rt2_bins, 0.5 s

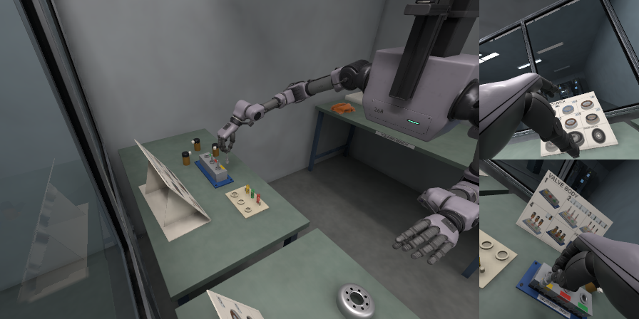R 475 -534 174, 6 4 -100, 100 3 6, 0, tips 15 38 124, 21 52 125, 5 54 125, -12 43 55, -28 40 51. L 411 262 280, 78 -24 -58, -62 -22 -75, 96, tips 15 12 123, 26 -105 124, 5 -106 125, -16 -106 122, -40 -102 103. Base. Camera 960 384 786, -44 -72 -54, -85 52 0

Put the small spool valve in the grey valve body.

0 153 35 127 127 128 85 255 128 128 128 128 128 128 128 128 128 128 128 128 128 128 128 128 128 128 128 128 128 0 128 128 128 128 128 128 128 128 128 128 128 128 128 128 128 128 128 128
